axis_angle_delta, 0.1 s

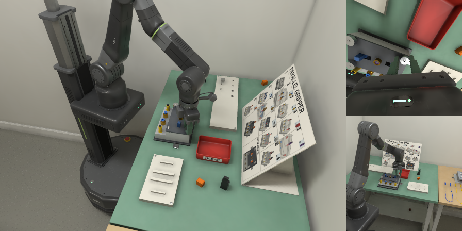R 520 -106 79, 0 0 -100, 66 -75 0, 29. Base. Camera 773 -735 774, -33 65 -68, 89 45 -1

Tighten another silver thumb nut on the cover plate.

position: 0.0 -0.1 0.0; rotation: 0.00 0.00 1.00 29.0
base: 0.0 0.0 0.0
